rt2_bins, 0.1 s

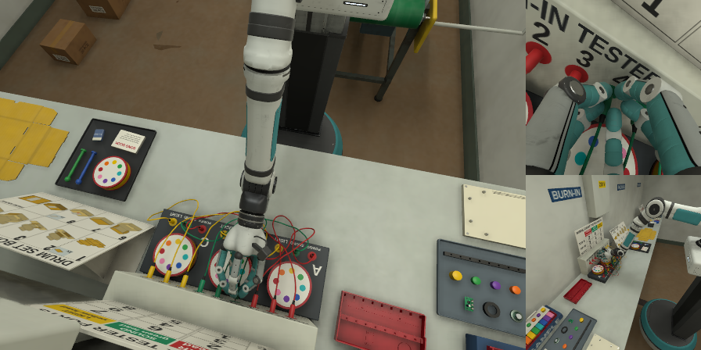R 828 18 144, 93 0 -38, -14 -93 -33, 17, tips 0 -16 147, 15 -5 146, 9 13 147, -10 14 147, -17 -5 147. Base. Camera 808 116 819, -37 -15 -92, -24 97 -6

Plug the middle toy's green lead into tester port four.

0 127 128 127 127 126 128 220 128 125 128 131 127 128 130 130 128 126 131 128 125 127 128 128 128 128
